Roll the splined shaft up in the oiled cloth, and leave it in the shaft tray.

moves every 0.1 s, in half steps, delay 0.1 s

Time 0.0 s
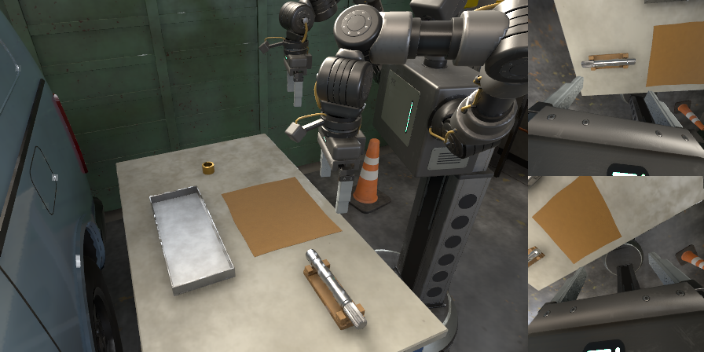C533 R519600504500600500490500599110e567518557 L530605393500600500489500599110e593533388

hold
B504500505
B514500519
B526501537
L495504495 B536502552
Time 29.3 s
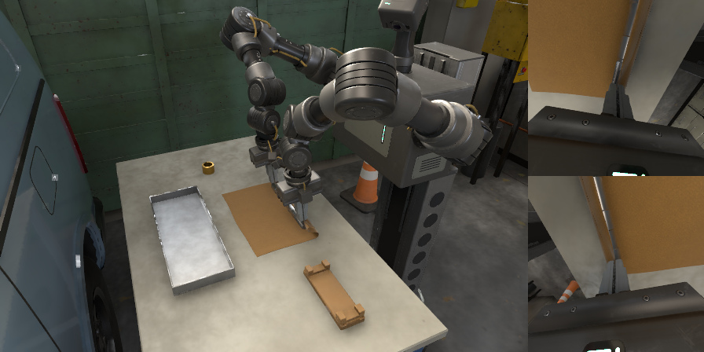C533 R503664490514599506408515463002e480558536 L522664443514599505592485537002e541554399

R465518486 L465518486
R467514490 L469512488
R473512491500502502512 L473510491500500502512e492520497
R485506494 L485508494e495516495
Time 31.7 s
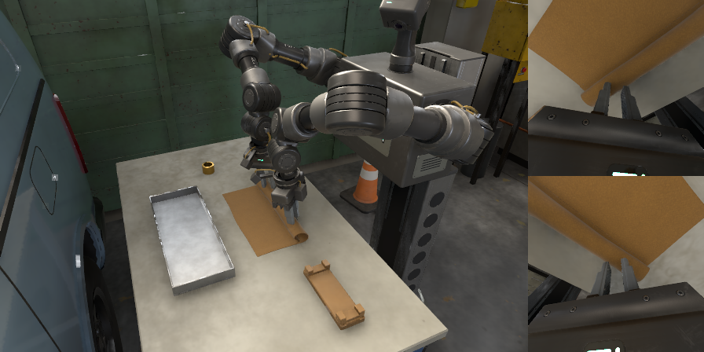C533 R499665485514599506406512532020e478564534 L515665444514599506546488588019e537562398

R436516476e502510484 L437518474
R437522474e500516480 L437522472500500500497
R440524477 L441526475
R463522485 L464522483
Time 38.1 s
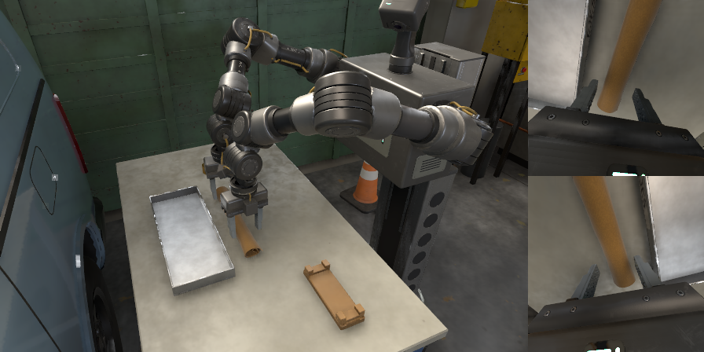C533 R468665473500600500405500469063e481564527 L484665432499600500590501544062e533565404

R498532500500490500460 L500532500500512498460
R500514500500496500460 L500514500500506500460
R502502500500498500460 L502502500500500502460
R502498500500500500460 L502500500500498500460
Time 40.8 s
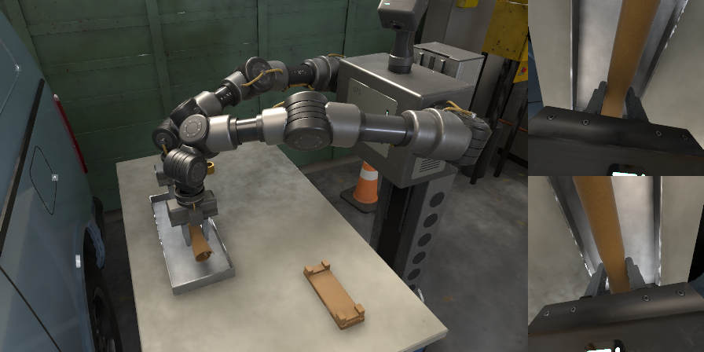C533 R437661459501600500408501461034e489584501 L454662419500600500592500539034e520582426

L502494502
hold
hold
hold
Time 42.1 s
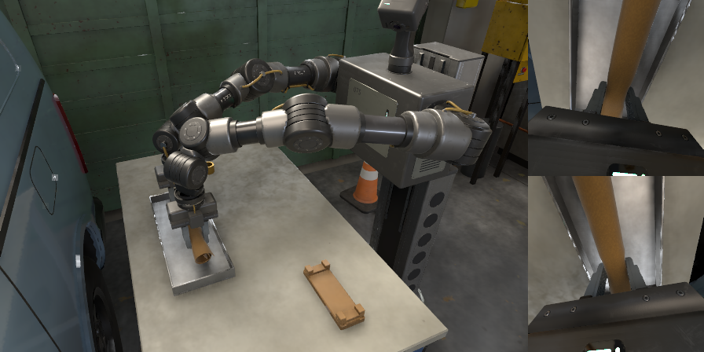C533 R437663459500600500408500461034e489585501 L454663419500600500592500539034e520583426

R504526502 L504526502
R506520503 L506518503
R509514505 L510514503
R509506505 L510506503
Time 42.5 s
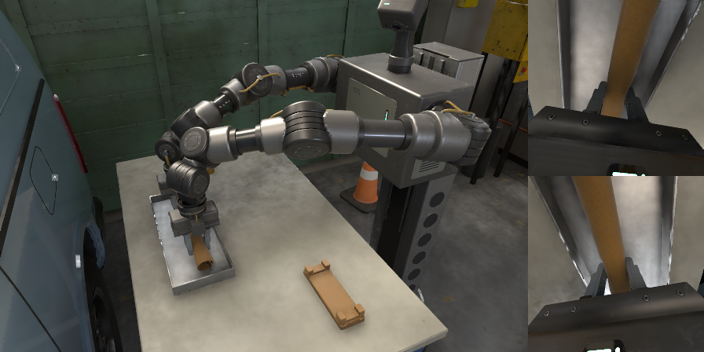C533 R438669460500600500408500461034e488588502 L455669419500600500592500539034e520586424

L506500503
R504498502
hold
hold
R500496500 L500496500
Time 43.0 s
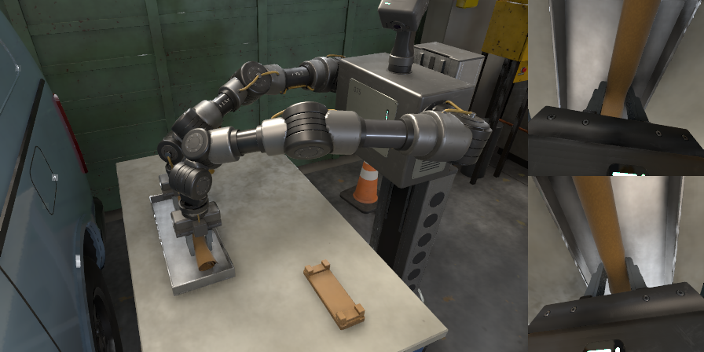C533 R439670460500600500408500461034e487588503 L456670419500600500592500539034e520586423

hold
R502496500
hold
R502500500500500500516 L502500500500500502516
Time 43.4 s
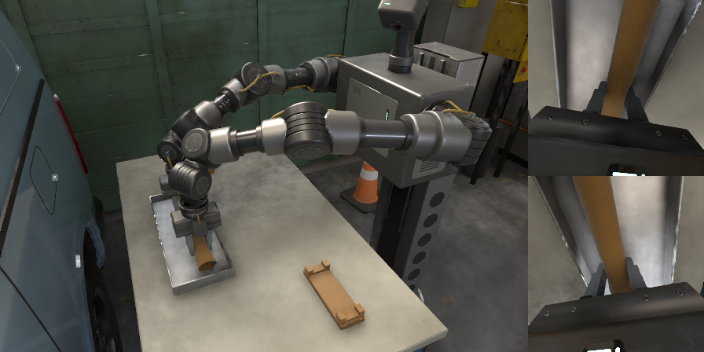C533 R439669460500600500408500461034e487588503 L456670419500600500592500540034e520587423

hold
L502500500500500500500
hold
R500492502 L500492502
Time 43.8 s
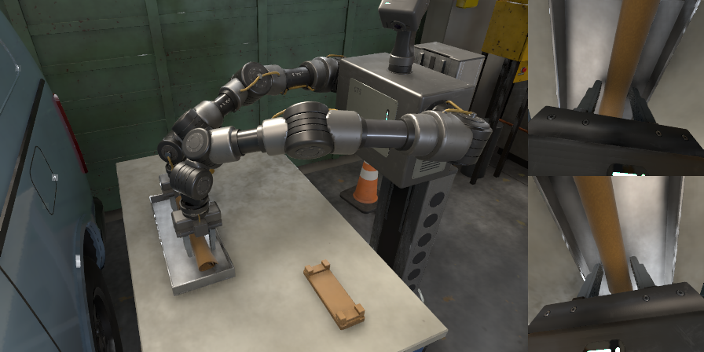C533 R439669460500600500408500461050e487588503 L456669419499600500592500540050e520586422

R500474502 L500474502
R505452505 L506452501
R512430516 L519430496
R522426535 L539424491
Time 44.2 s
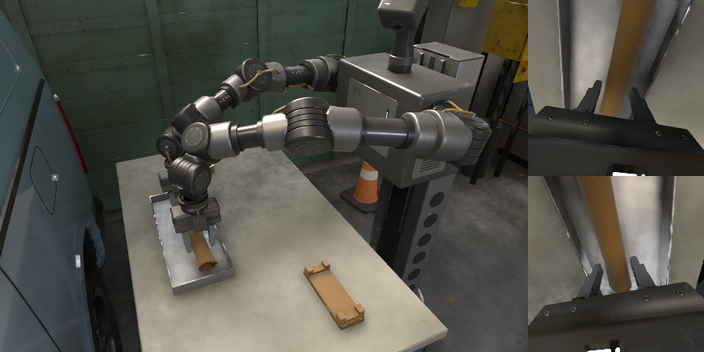C533 R439664460500600500408500461050e487584504 L456665420500600500592500539050e521583422

R539440561500502500500 L570440484
R551452579 L591454479500502498500
R556456585e468436629 L600458476e571436396
R553464579e483450607 L593464481500502500500e569448416
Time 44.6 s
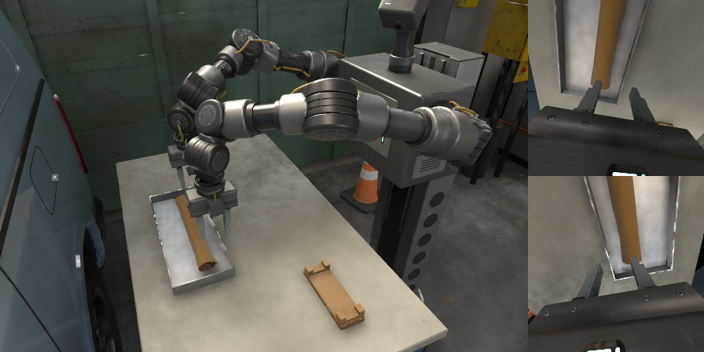C533 R446651472500600500408500462050e480569523 L469651416500600500592500539050e530567406

R541474561500502498500 L574472485
R527484542 L548484490
R512494520 L521494494
hold
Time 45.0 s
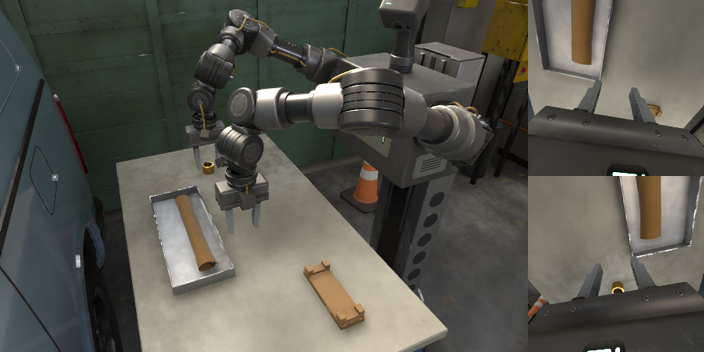C533 R455645485499600499407499462050e478561542 L485645413498600500592502538050e542559392

L500502500500502498500
hold
hold
hold
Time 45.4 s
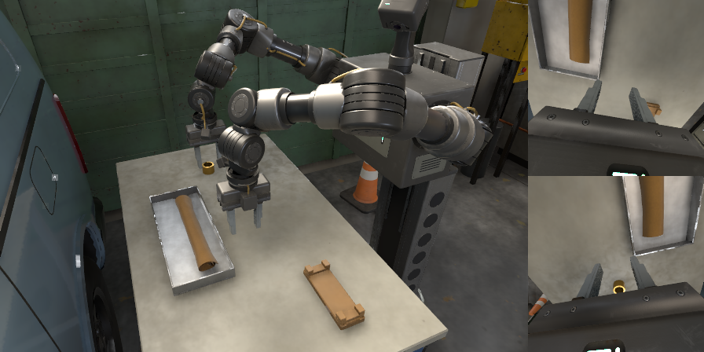C533 R456645486500600500407500462050e478561542 L486645413500600500593500537050e542559391

hold
hold
hold
hold
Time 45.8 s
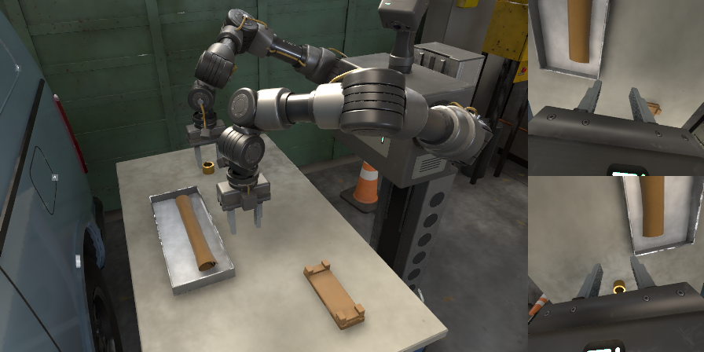C533 R456645486500600500407500462050e478561542 L486645413500600500593500537050e542559391

hold
hold
hold
hold
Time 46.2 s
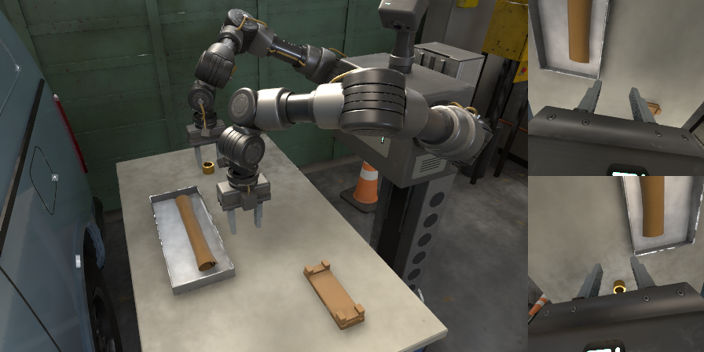C533 R456645486500600500407500462050e478561542 L486645413500600500593500537050e542559391

done
